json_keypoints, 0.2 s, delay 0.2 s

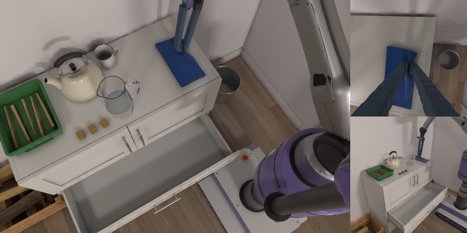R 791 85 882, 1 16 -99, -3 -99 -16, 3. Camera 94 528 2021, 32 -19 -93, -50 -87 1
{"arm": {"points": [790.2, 66.3, 1000.7, 791.1, 96.9, 884.0, 790.4, 73.8, 880.3]}}

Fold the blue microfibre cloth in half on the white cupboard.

{"arm": {"points": [790.0, 77.4, 1013.8, 790.7, 101.4, 895.8, 790.0, 81.6, 893.4]}}
